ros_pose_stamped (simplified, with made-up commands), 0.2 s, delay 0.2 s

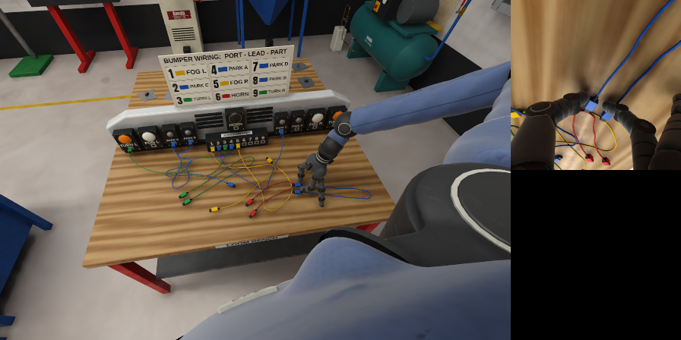R 509 -533 882, 13 21 -97, -98 15 -10, 76, tips 0 -24 176, 15 126 155, -15 22 178. Base. Head -30 53. Camera 118 -49 1751, 52 -30 -80, -51 -86 0
pose: {position: {x: 0.5086, y: -0.5327, z: 0.8824}, orientation: {x: -0.653, y: 0.747, z: 0.039, w: 0.119}}
gripper: {position: 0.0756}
thumb: {thumb_x: 0.0000, thumb_y: -0.0237, thumb_z: 0.1764}
index: {index_x: 0.0152, index_y: 0.1264, index_z: 0.1551}
middle: {middle_x: -0.0152, middle_y: 0.0223, middle_z: 0.1778}
base: {forward: 0.0000, left: 0.0000, turn_left: 0.000}
head: {pan: -0.532, tilt: 0.918}

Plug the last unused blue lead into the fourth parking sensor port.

pose: {position: {x: 0.5144, y: -0.5225, z: 0.8806}, orientation: {x: -0.652, y: 0.747, z: 0.038, w: 0.120}}
gripper: {position: 0.0754}
thumb: {thumb_x: 0.0000, thumb_y: -0.0239, thumb_z: 0.1764}
middle: {middle_x: -0.0152, middle_y: 0.0221, middle_z: 0.1777}
